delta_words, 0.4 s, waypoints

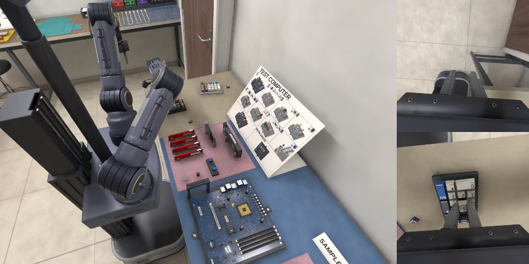R -174 717 889, 18 98 6, -31 0 95, 18. L -483 638 1178, 0 100 0, 96 0 29, 29. Base. Camera 770, -2 74 67, 100 2 0

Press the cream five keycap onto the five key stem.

R down 4 near 1 tipaway 0 close 2 L right 0 B500500500
